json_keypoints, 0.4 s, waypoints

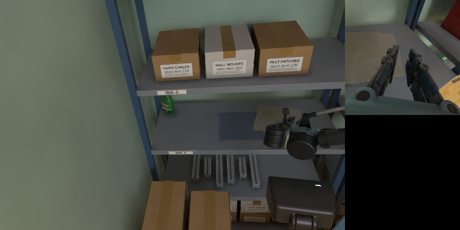R 274 519 89, 91 15 -39, 16 -99 0, 24. Camera -683 70 958, 43 66 -62, 77 -62 -12
{"arm": {"points": [165.0, 500.6, 135.9, 270.2, 540.7, 89.1, 277.5, 497.2, 88.9]}}

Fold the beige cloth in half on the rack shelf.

{"arm": {"points": [211.7, 506.3, 97.2, 316.2, 546.5, 48.6, 323.5, 503.0, 48.3]}}
